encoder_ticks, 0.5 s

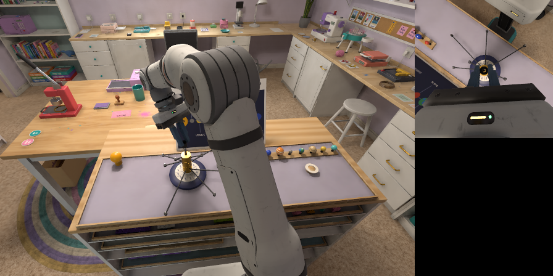R joints -24 30 87 -8 93 -14, 504 166 196, -38 -32 -87, -64 76 0, 18. Torso joints 520. Base. Camera 7 141 658, 73 -8 -67, -11 -99 0
1773,2385,3033,1958,3102,1886,18,520,0,0,2048

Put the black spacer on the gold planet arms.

1775,2386,3036,1956,3098,1884,0,520,0,0,2048
